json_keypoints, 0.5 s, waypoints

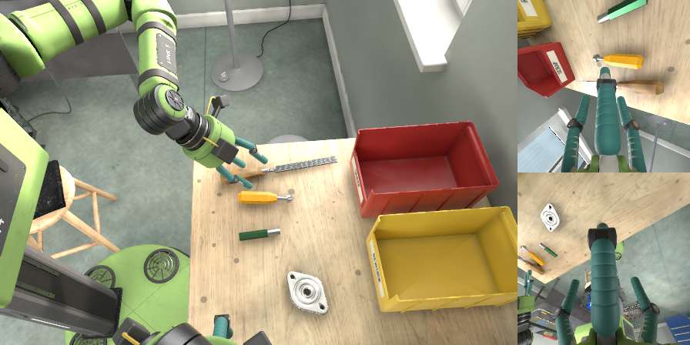R 457 -257 265, 0 0 -100, 0 -100 0, 102. L 487 122 104, 57 -4 -82, -80 -28 -53, 54. Camera 513 -251 743, -1 49 -87, 100 -6 -5
{"right": {"points": [456.9, -256.8, 384.9, 456.8, -195.8, 264.9, 456.8, -317.8, 264.9]}, "left": {"points": [419.1, 127.5, 202.6, 457.8, 111.9, 84.2, 516.5, 132.7, 123.6]}}

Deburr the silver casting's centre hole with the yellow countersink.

{"right": {"points": [456.9, -256.8, 384.9, 456.9, -195.8, 264.9, 456.9, -317.8, 264.9]}, "left": {"points": [404.4, 110.3, 143.2, 462.7, 103.7, 32.3, 514.6, 98.2, 84.4]}}
